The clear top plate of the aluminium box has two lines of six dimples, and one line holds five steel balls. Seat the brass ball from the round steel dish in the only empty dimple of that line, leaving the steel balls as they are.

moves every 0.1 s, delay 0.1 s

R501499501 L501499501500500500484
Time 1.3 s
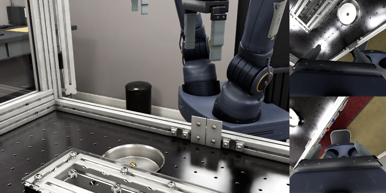C520 R495522517500600500473500596110e532487582 L527533412500600500473500596110e581490467

L497502502499496501500
L490507503498490502468
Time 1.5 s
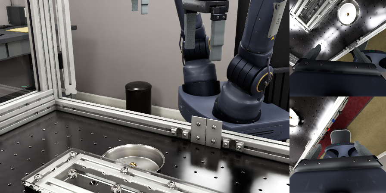C520 R495522517500600500473500596110e532488582 L527534412500600500472500596110e581490467

R501500502 L480516504498486503500
L470526505498485503460
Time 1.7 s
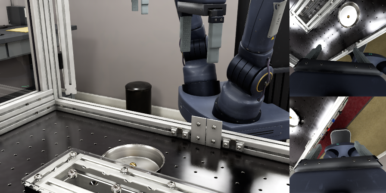C520 R495522517500600500473500596110e532488582 L523537412498600498462501593092e581490467

L465534506498485503471
L463537507498484503469
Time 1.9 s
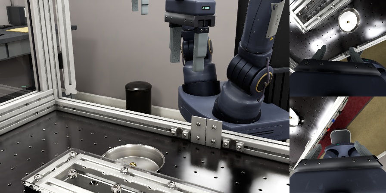C520 R495522517500600500473500596110e532487582 L516544413496600497453501588063e578491465

L465538506498484503500
L466539505497485503485
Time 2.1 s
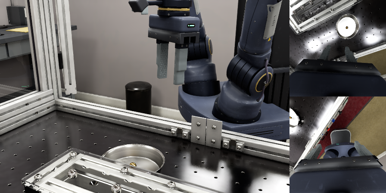C520 R495522517500600500473500596110e532487582 L508552414495600495443501582046e574492464

L468542505497484503500
L470543505498484503500
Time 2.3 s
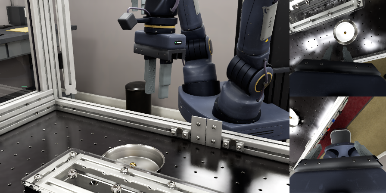C520 R495522517500600500473500596110e532487582 L501561415494600492434502575034e570493462

L474544504498485503500
L479545503497485503500
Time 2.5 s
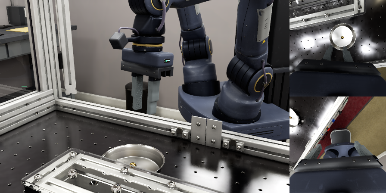C520 R495522517500600500473500596110e532487582 L496570415493599490426502567034e565495461

L483546503497485504500
L488543503498485504500
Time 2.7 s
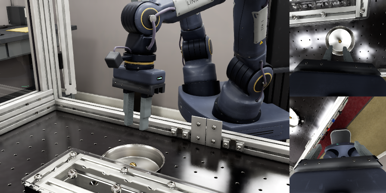C520 R495522517500600500473500596110e532487582 L492580416492599488419501559034e561496459

L495533502498488503500
L498521501499492501500
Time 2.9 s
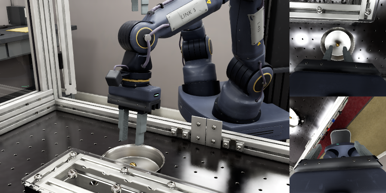C520 R495522517500600500473500596110e532487582 L490588416492599486414500551034e558498459

L500510501499496501500
hold
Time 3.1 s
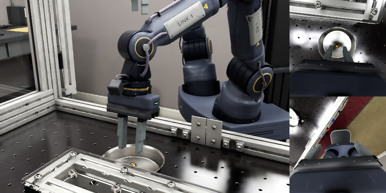C520 R495522517500600500473500596110e532487582 L490591416492599485412500547034e557498458

hold
hold
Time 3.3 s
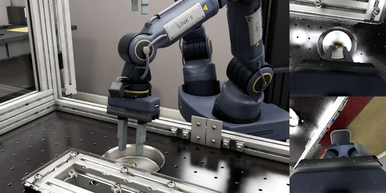C520 R495522517500600500473500596110e532487582 L490591416492598485412500547034e557498459

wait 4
L501498502
hold
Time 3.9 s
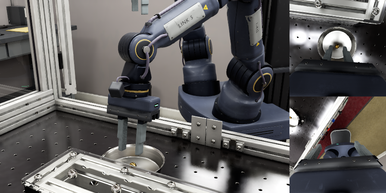C520 R495522517500600500473500596110e532487582 L490591416492598485412500548034e557498459

hold
hold
L501507500
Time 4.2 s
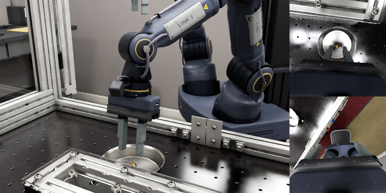C520 R495522517500600500473500596110e532487582 L490590416492598485412500548034e557498459

L502515500
L502521500
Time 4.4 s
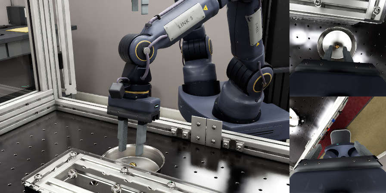C520 R495522517500600500473500596110e532487582 L490594416492598485412500548034e556499458

L501521501
L501517501
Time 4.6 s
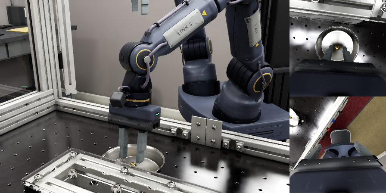C520 R495522517500600500473500596110e532487582 L490598416492598485412500548034e554500457

L501511500
hold
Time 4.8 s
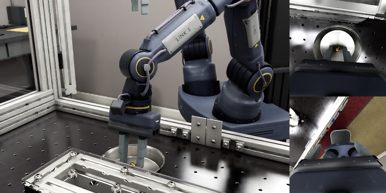C520 R495522517500600500473500596110e532487582 L490601416492598485412500548034e553501456

L501501501
hold
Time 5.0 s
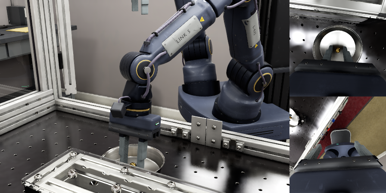C520 R495522517500600500473500596110e532487582 L491601416492598485412500548034e553501456

L501499502500500500480
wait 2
L500499501
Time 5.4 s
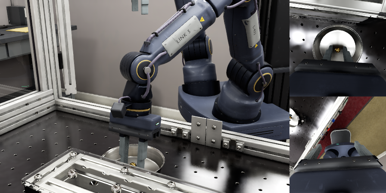C520 R495522517500600500473500596110e532487582 L491601416492598485412500548028e553501456

hold
hold
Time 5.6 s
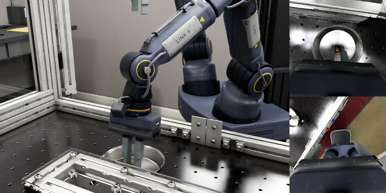C520 R495522517500600500473500596110e532487582 L490601416492598485412500548017e553501456

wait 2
L501489501
L501478501
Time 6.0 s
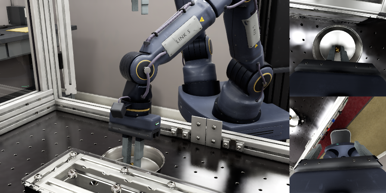C520 R495522517500600500473500596110e532487582 L491600416492599485412500548017e553500457

L500461501
L500451501
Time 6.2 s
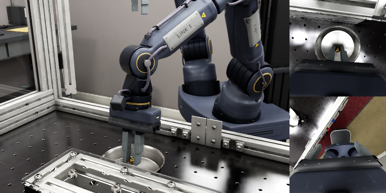C520 R495522517500600500473500596110e532487582 L491594416492598485412500547017e556499458

L500455501
L501469501
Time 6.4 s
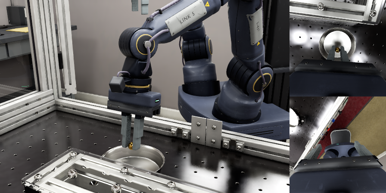C520 R495522517500600500473500596110e532487582 L490583416491598485412500548017e559496460

L501485501
hold
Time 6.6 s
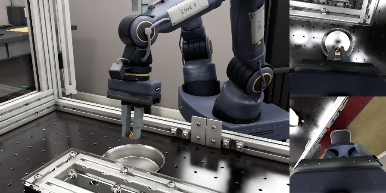C520 R495522517500600500473500596110e532487582 L491580416492598485412500548017e560496461

hold
hold
L497494492499500501500
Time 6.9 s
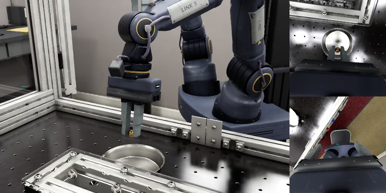C520 R495522517500600500473500596110e532487582 L491580416492598485412500548017e560496461

L492489481498500501500
L486487466497500501500
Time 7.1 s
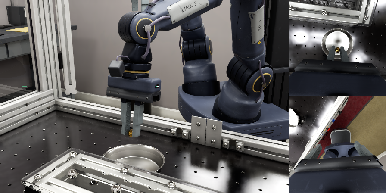C520 R495522517500600500473500596110e532487582 L490578413491598484412500548017e559497460

L482489455497500501500
L480492447497500502500
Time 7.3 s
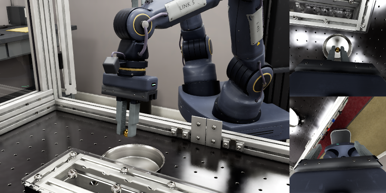C520 R495522517500600500473500596110e532487582 L486576405491598482412500548017e554500456

L480496448497500502500
L481500449497500502500
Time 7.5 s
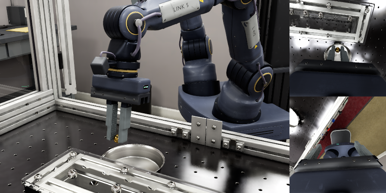C520 R495522517500600500473500596110e532487582 L482575394489598481412500548017e548507452

L481502452497500502500
L486505462496500502500
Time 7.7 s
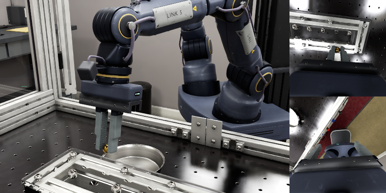C520 R495522517500600500473500596110e532487582 L478575383489597479412500548017e542515447

L491505476
R501499502 L496501490497500501500
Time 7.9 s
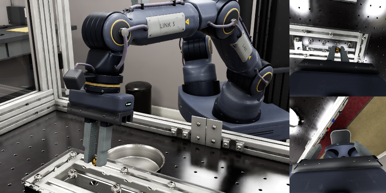C520 R495522517500600500473500596110e532487582 L475577376487597477412500548017e538521444

hold
L501498501
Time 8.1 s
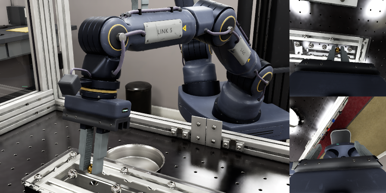C520 R495522517500600500473500596110e532487582 L474577374487596476412500548017e538521444

hold
hold
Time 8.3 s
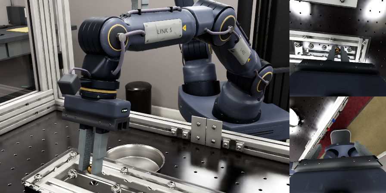C520 R495522517500600500473500596110e532487582 L474577374487596476412500548017e538521444

hold
L501504502
L502510502
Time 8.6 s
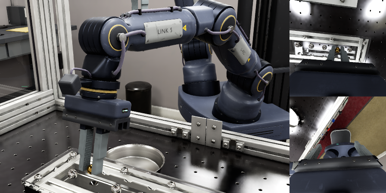C520 R495522517500600500473500596110e532487582 L474577374487596476412500548017e538521444

L502512502
L502511502
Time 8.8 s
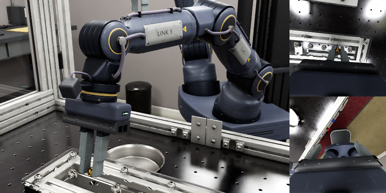C520 R495522517500600500473500596110e532487582 L475580374487596476412500548017e539521444

L501507501
L501504501
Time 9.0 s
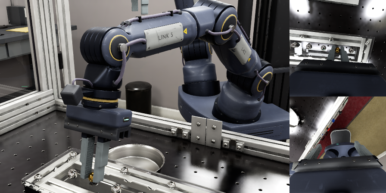C520 R495522517500600500473500596110e532487582 L475582375487596476412500548017e539521444

hold
L500500502
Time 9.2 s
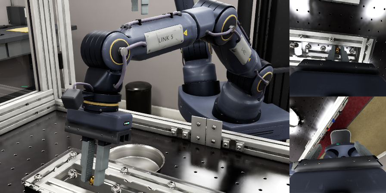C520 R495522517500600500473500596110e532487582 L475583374487596476412500548017e539521444

hold
hold
L501499501500500500517
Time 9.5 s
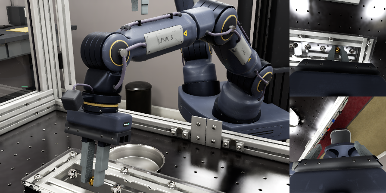C520 R495522517500600500473500596110e532487582 L475583374487596476412500548017e539521444

hold
hold
hold
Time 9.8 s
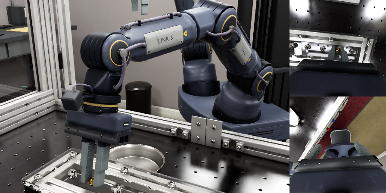C520 R495522517500600500473500596110e532487582 L475583374487596476412500548028e539521444

hold
hold
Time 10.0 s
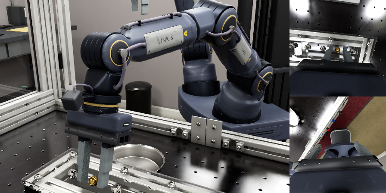C520 R495522517500600500473500596110e532487582 L475583374487596476412500548034e539521444

L501498502
L501493502
L502486503
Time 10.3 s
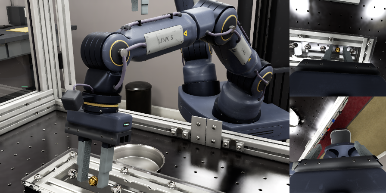C520 R495522517500600500473500596110e532487582 L475583375487596476412500548034e539521444

L504474507
L506465512500500500538
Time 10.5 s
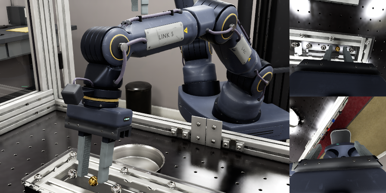C520 R495522517500600500473500596110e532487582 L475579375487596476412500548034e539519445

L510459518
L512462522500500500540
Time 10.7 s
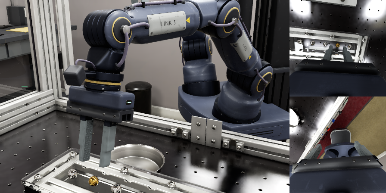C520 R495522517500600500473500596110e532487582 L477570379487596476412500548034e542515447

L511471520500500500540
L508482514500500500540
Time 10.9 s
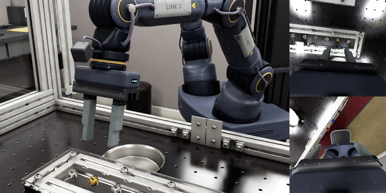C520 R495522517500600500473500596110e532487582 L479564383487596475412500548059e545510450

L505492507500500500540
L502497503500500500536
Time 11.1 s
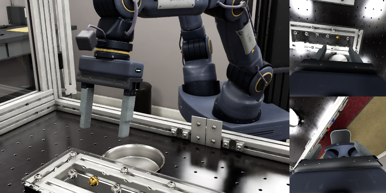C520 R495522517500600500473500596110e532487582 L480562384487596475412500548088e547508451

hold
hold
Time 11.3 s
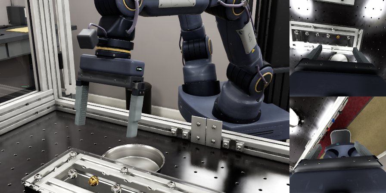C520 R495522517500600500473500596110e532487582 L480562384487596476412500548110e547508451

hold
hold
